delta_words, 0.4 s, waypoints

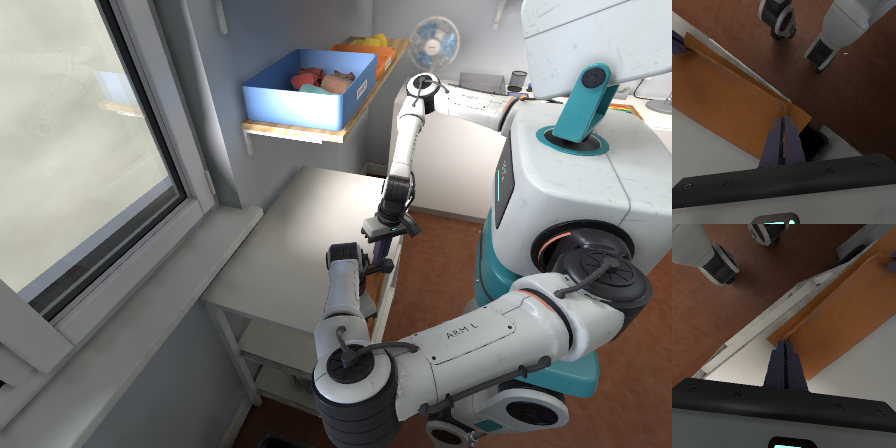R 104 723 646, -12 99 -1, -90 -11 -42, 3. L 35 722 441, 11 99 6, 45 0 -89, 4. Base. Camera 1545, -2 66 75, 100 2 0

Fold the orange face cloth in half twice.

R right 8 down 5 near 3 ccw 1 tipright 1 close 3 L right 4 down 7 near 5 cw 1 close 4 B500500500
